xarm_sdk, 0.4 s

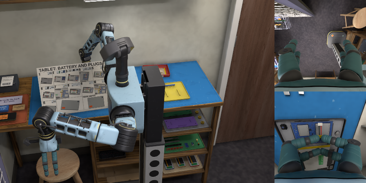R 224 -607 870, 0 13 -99, -2 99 13, 2, tips 19 -9 110, 19 9 109, -19 6 107, -19 -6 108. L 387 409 1190, 0 0 -100, 0 -100 0, 112, tips 19 66 131, 19 -66 131, -19 -66 131, -19 66 131. Base. Camera 207 1409 2227, -13 -80 -59, -99 16 1
right.set_servo_cartesian([223.9, -606.6, 870.3, 172.4, 0.4, -178.9])
right.set_gripper_position(15)
right.move_thumb(18.6, -8.8, 109.6)
right.move_index(18.6, 9.3, 109.3)
right.move_middle(-18.6, 5.8, 107.1)
right.move_ring(-18.6, -5.7, 107.6)
left.set_servo_cartesian([387.2, 408.7, 1189.5, 180.0, 0.1, 0.0])
left.set_gripper_position(850)
left.move_thumb(18.6, 66.1, 131.1)
left.move_index(18.6, -66.1, 131.0)
left.move_middle(-18.6, -66.1, 131.0)
left.move_ring(-18.6, 66.1, 131.0)
base.move(0.0, 0.0, 0.0)

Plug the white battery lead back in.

right.set_servo_cartesian([259.6, -610.2, 864.8, 171.2, 0.5, -178.8])
right.set_gripper_position(0)
right.move_thumb(18.6, -3.7, 106.4)
right.move_index(18.6, 2.1, 104.3)
right.move_middle(-18.6, 1.5, 104.0)
right.move_ring(-18.6, -0.7, 104.4)
left.set_servo_cartesian([387.4, 408.8, 1189.4, 180.0, 0.1, 0.0])
base.move(0.1, -0.2, 0.0)
